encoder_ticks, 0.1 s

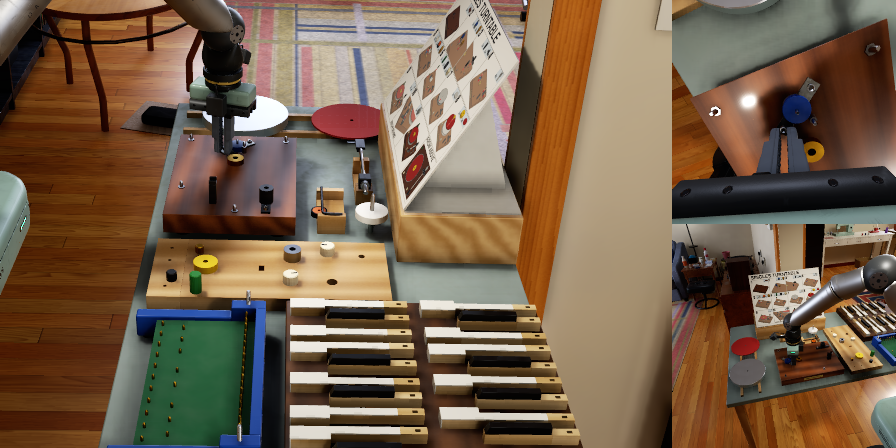R joints -46 45 0 91 0 45 -28, 436 412 826, 0 0 -100, 96 -28 0, 7. Torso joints 485. Base. Camera 542 -1275 1673, 5 86 -51, 100 -4 5
1522,2555,2046,3082,2051,2559,1731,7,485,0,0,2048

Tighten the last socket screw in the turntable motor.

1465,2556,1971,3087,2129,2557,2005,0,484,0,0,2048
